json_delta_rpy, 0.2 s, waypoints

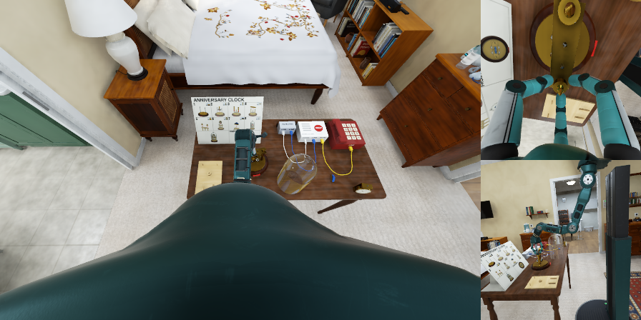R 542 -59 157, 0 -1 -100, -95 30 -1, 31, tips 0 -23 153, 21 12 152, -20 12 152. Base. Head -3 62. Camera 94 -3 917, 46 -2 -89, -5 -100 0

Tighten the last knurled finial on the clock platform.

{"arm": {"position": {"x": -0.1, "y": 0.0, "z": 1.0}, "rotation": {"roll": 0.0, "pitch": 0.5, "yaw": -1.5}, "grip": 0.13, "thumb": {"thumb_x": 0.0, "thumb_y": 6.0, "thumb_z": 0.0}, "index": {"index_x": -4.0, "index_y": -2.0, "index_z": 0.0}, "middle": {"middle_x": 8.0, "middle_y": -5.0, "middle_z": 0.0}}}
